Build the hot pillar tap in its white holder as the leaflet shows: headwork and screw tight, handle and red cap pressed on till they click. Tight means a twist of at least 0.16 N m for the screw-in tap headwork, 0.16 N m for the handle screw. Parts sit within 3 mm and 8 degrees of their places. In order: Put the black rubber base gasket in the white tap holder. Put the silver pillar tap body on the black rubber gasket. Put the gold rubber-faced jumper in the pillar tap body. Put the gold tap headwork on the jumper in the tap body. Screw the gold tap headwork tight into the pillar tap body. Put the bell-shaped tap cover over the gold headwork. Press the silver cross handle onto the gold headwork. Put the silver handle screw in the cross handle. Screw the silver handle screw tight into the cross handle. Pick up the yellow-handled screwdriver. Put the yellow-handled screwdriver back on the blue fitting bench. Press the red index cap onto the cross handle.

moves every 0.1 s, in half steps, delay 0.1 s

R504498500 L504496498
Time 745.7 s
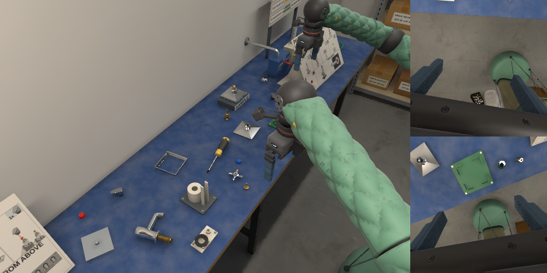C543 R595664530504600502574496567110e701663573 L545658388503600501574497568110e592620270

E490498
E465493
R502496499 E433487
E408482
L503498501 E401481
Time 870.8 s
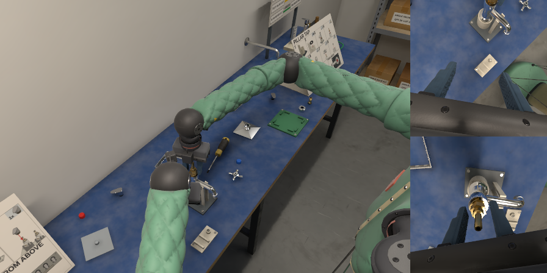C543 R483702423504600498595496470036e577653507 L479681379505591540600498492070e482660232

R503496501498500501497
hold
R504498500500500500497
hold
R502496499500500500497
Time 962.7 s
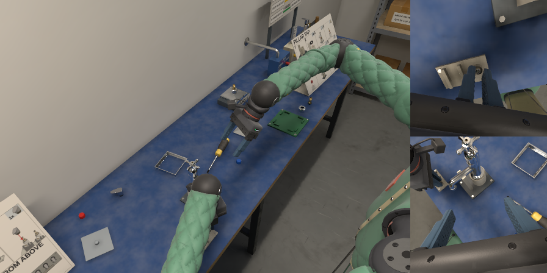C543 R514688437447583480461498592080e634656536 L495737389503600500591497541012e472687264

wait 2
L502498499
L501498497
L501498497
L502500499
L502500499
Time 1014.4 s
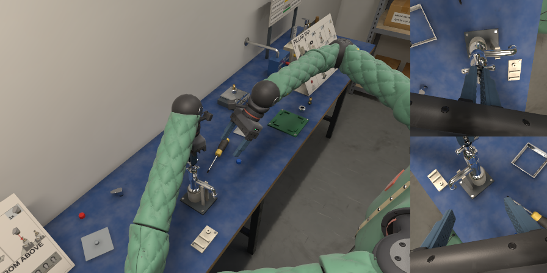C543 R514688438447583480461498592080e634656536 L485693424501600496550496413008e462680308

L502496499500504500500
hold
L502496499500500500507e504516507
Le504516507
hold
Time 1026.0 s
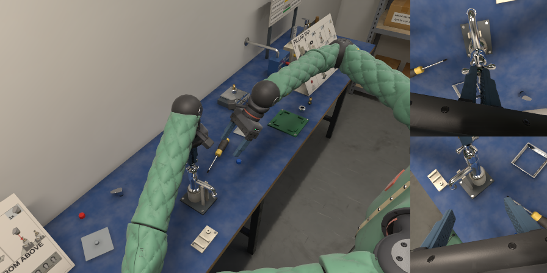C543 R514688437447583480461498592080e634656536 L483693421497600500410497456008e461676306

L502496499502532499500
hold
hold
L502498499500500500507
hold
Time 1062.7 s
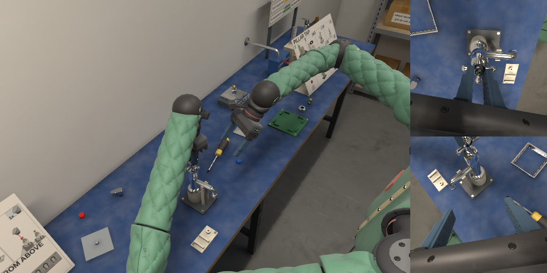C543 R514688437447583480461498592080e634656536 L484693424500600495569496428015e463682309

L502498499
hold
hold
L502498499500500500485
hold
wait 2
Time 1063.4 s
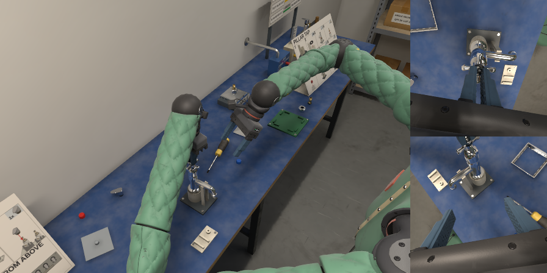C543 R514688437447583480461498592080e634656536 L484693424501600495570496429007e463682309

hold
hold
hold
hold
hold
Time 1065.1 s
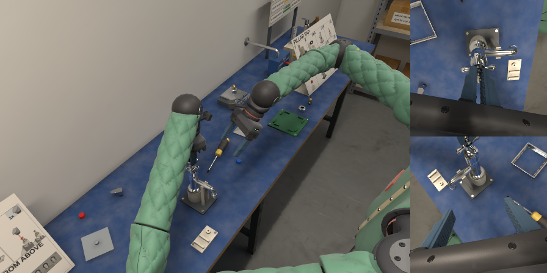C543 R514688437447583480461498592080e634656536 L484693424500600495556496418007e462681309

L502498499500508500500
L502498499500508500500
L502498499500508500500
L501498497500508500500
L501496497500508500500
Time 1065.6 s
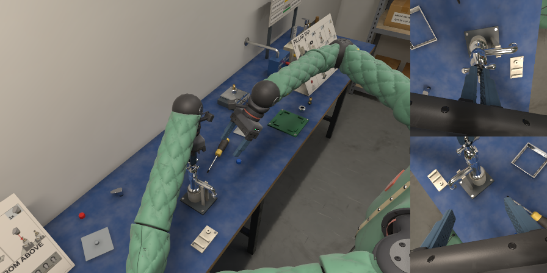C543 R514688438447583480461498592080e634656536 L485693424500600495550496414007e462681309

L502498499500500500500
hold
hold
hold
hold
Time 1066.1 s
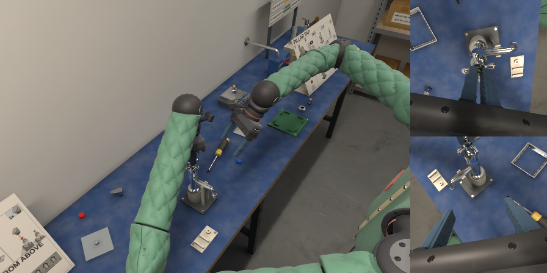C543 R514688437447583480461498592080e634656536 L484693424500600495549496413007e462681309

L502498499500500500514
L502498499500500500508
hold
hold
hold
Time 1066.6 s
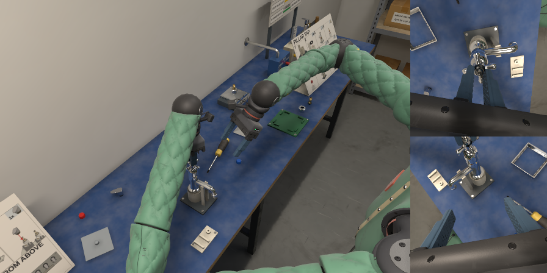C543 R514688437447583480461498592080e634656536 L484693424500600495549496413015e462681309

hold
L503496496e498494501
Le496486497
L503498496
hold
L502498499
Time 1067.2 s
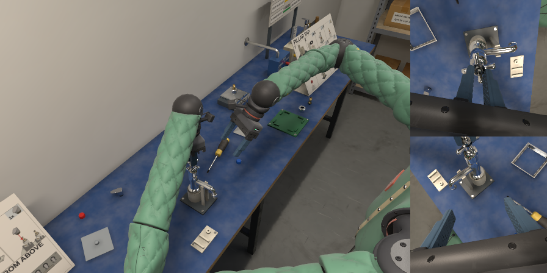C543 R514688437447583480461498592080e634656536 L485693424500600495549496413015e462679308

L502496499500500500485
hold
hold
hold
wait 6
L502498499500506500500e497492499
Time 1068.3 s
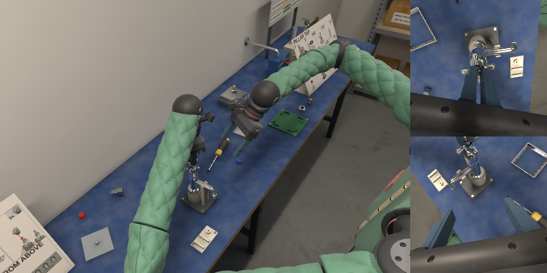C543 R514688437447583480461498592080e634656536 L485693424500600495549496413007e462679308

L502498499500512500500e496480500
L501498497500514500500e495478494
L503498496500514500500e496478496
L504498498500514500500e496478500
L504498498500514500500e496478500
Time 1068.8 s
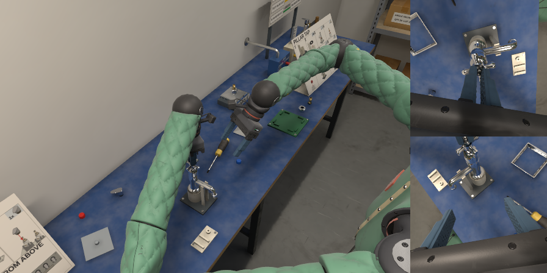C543 R514688438447583480461498592080e634656536 L485693423499600495543496410008e461674306

L504498498500516500500e496478502
L502498499500516500500e496480497
L502498499500514500500e496480497
L502496499500514500500e496482497
L504496498500516500500e497480504
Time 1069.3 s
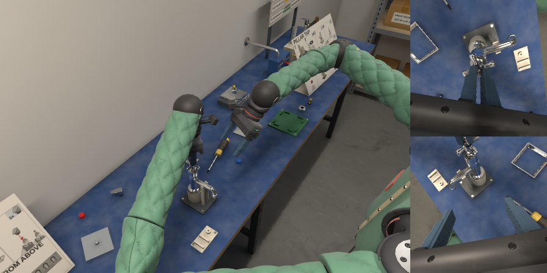C543 R514688437447583480461498592080e634656536 L485693423498600495529496405008e460667305

L504496498500516500500e497478504
L501496497499514498500e497478499
L501496497499514498500e498484501
hold
hold
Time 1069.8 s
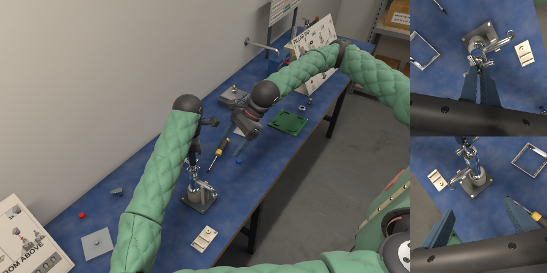C543 R514688438447583480461498592080e634656536 L485693423499600495518495402007e459660303

hold
hold
hold
hold
hold
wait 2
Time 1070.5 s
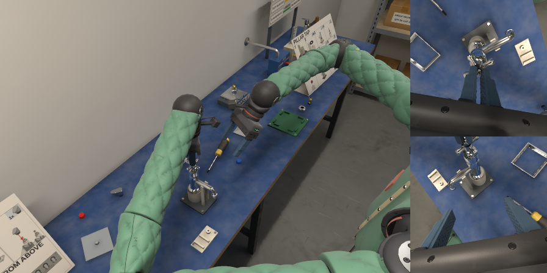C543 R514688437447583480461498592080e634656536 L485693423498600495516495401007e459660303

hold
hold
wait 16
R501500506501508497476 L502496499500500500540
R500504513500518496500 L502496499500500500540
R499506521500526491500 L503496496500500500540
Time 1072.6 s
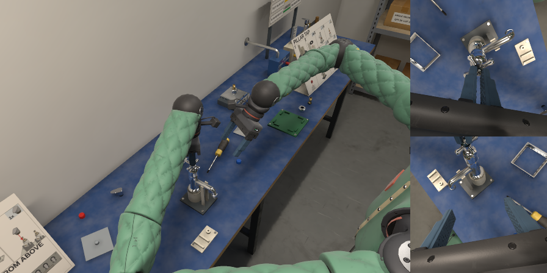C543 R514688438448583481463498593080e634656536 L485693423499600495516495401007e459660303

R498506523499530489500 L503498496500500500525
R497508526501532488500 L502498499
R500510527501532488500 L502494499
R500510527501534488500 L502480499503494501500e499486507
R502510526501534488500 L502466499503486501500e497464504
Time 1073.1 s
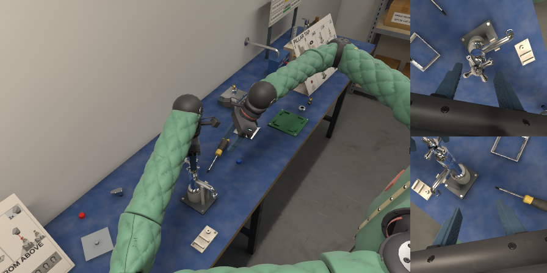C543 R513691445452588494489500599056e631655535 L485693423499600495516495401052e459660303

R501510524501534488500 L503454501503478501500e496452502
R502508526501534488500 L504452503503472501500e497460504
R502508526501532488500 L505466502502470499500e499484512
R502508526501532488500e481498494 L506480504502468499500e497496513
R502512526501534488500e482500495 L506490504500468500500
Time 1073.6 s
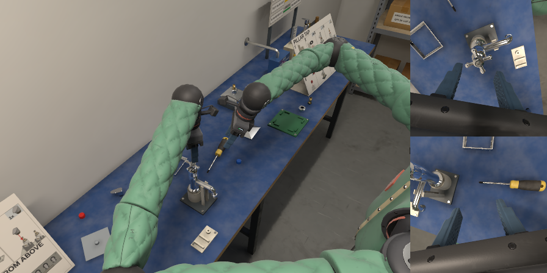C543 R513694452462592508519500598056e627654534 L485683424499600497535498406052e458650302

R502508526499534489500e481496494 L505488502500470500500
R505512524499532489500e484506495 L509494500500472500500
R503510525497532490500e483508493 L509494500500470500500
R503510523494532492500 L507490501500470500500
R503516523490532494500 L507494501500470500500
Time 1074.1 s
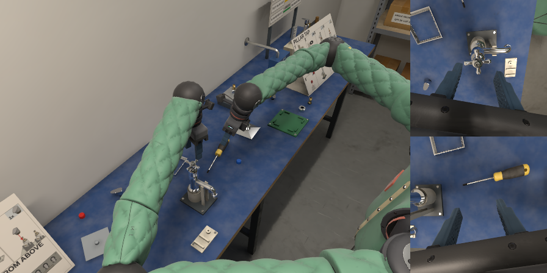C543 R513697458474595516545497589056e623653533 L486682425500600497557497418052e458649303

R501516524488534495500 L507490501500470500500
R503516523488532495500 L508492503500470500500
R501514524488532493500 L508492503500470500500
R500512522488532495500 L508492503500470500500
R498514523488532495500 L507490501500470500500
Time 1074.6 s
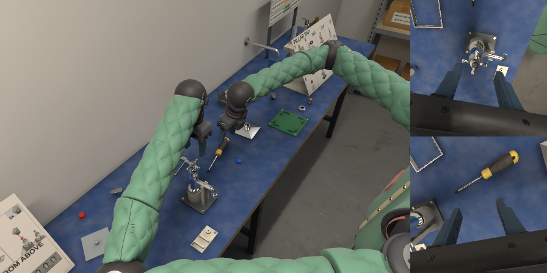C543 R513702464484598513569502572056e625657533 L487681426501600497578497437052e458649304

R500514522488532495500 L507490501500470500500
R501514524488532493500 L509490500500470500500
R501516524488532495500 L509492500500470500500
R500516527488532495500 L507492501500470500500e498494510
R500516527488534495500 L505492502500470500500
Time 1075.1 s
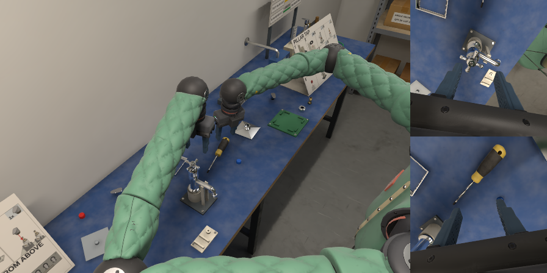C543 R512707472494600504589504546056e627661534 L488679427502600497593497463052e458648305

R498512523488532495500 L507490501500470500500
R499512521488532495500 L507490501500468500500
R496512520488532495500 L507490501500470500500
R497514521488532495500 L507492501500470500500
R496514524488532495500 L508492503500470500500
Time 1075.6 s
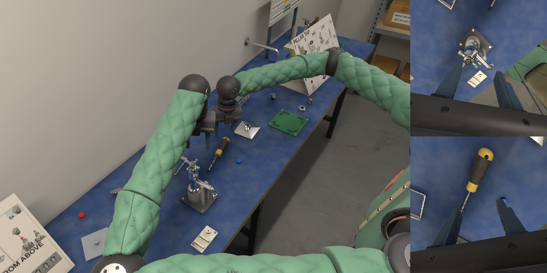C543 R512711478498600495598503520056e629665534 L489678427503600498599497488052e458646306

R498514523488532495500 L508490503500470500500
R498516523488532495500 L507490501500470500500
R498516519488532495500 L506492499500470500500
R495524513489534496500 L507492501500470500500
R496534504492534497500 L507492501500470500500
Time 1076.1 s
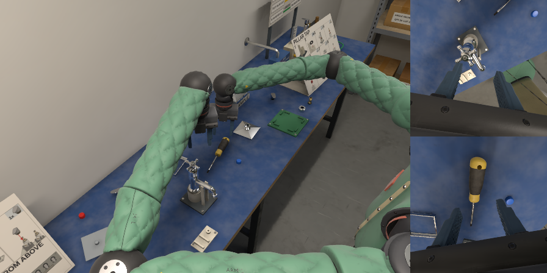C543 R510716485501599483599497488056e632669534 L490676428503600498598497519052e458645308

R496544497494534501500e500524496 L507492501500470500500
R499548489495532503500e502528495 L507492501500472500500
R501540488496526502500 L507492501500478500500
R501524493498518501500 L504494500500486500500
R500510496 L504496498500492500500
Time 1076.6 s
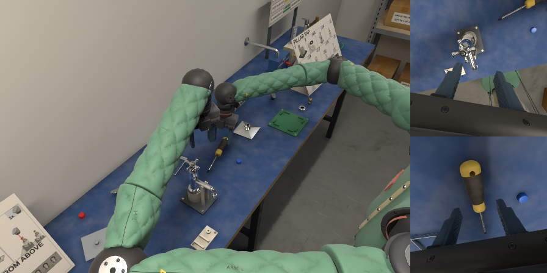C543 R510727484496597478592495462056e634675534 L491675429503600499591497541052e458644309

hold
R499498498
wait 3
R501496497
R500496496
hold
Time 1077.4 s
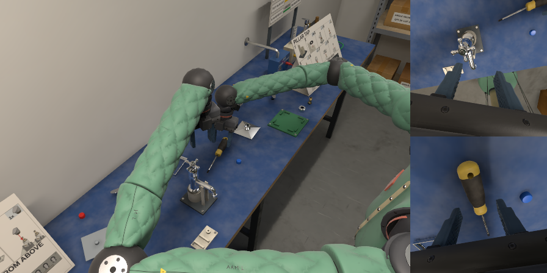C543 R509729484494597478590495456056e634676533 L491674429503600499589497546052e458644309

hold
hold
R501508497500500500494
R500522496
R499530494
R500528496
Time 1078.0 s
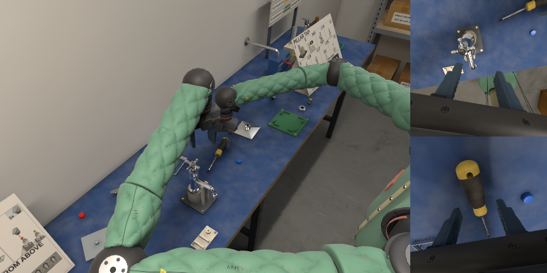C543 R509731483494597478590495457051e634677533 L491674429503600499589497546052e458644309

R500524496
R501520493
R502510495
R501500497
hold
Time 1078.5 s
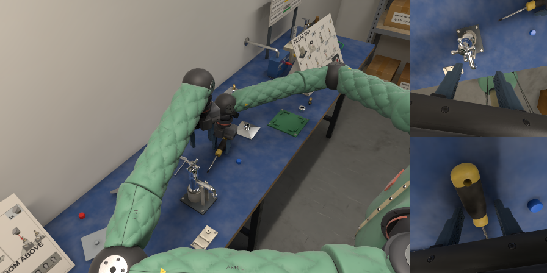C543 R509738482494597477590495457050e634680532 L491674429503600499589497546052e458644309

hold
R501498497
R501502497
R499504498
R499504498
hold
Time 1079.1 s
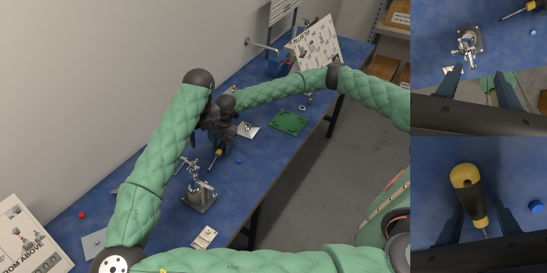C543 R508739482494597478590495457050e633680532 L491674429503600499589497546052e458644309

hold
hold
R502498499500500500460
R502498499500500500460
R502498499500500500460
R502496499501500502460
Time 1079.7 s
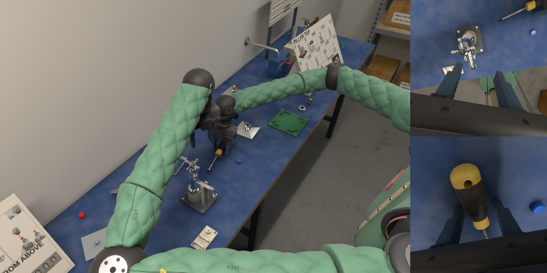C543 R508739482494597477590495457040e633681532 L491674429503600499589497546052e458644309

hold
hold
hold
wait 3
R504474498502498499500
R506448499505494497500
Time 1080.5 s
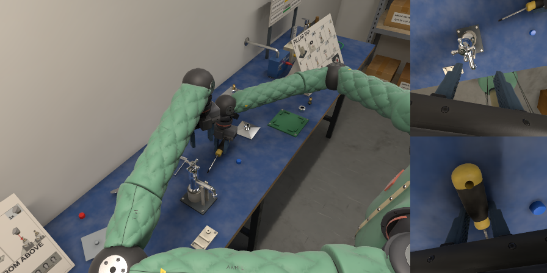C543 R509739482494597478590496457031e634681532 L491674429503600499589497546052e458644309

R509432500509488496500
R513432500512482496500
R516442501513476496500
R518450500516472496500
R518456500516470497500
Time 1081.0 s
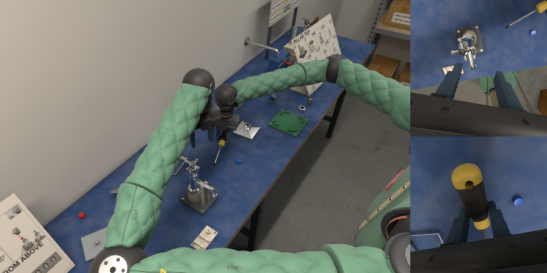C543 R511725483499599485595497468031e632672533 L491674429503600499589497546052e458644309

R520456499518470496500
R521458497518470496500
R518462496516470497500
R513470494516472501500
R509474491515472504500
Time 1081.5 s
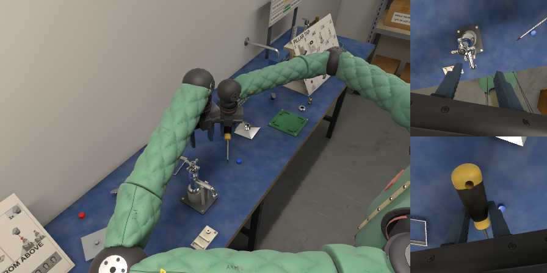C543 R516714482504600503600496497031e630664534 L491674429503600499589497546052e458644309

R507480488514470506500e494480501
R505480488514470506500e494482501 Le498500505
R504478489514470506500
R505478488514470506500
R505480488514470506500
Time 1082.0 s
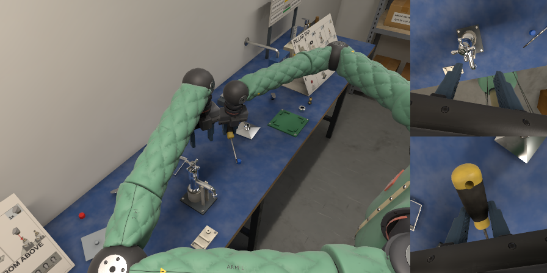C543 R517709480496599516597500524031e630658535 L491674429503600499589497546052e458643309

R503480487514472506500
R501480488514472506500
R503480487517470507500
R504480489517470507500
R503480487514470506500
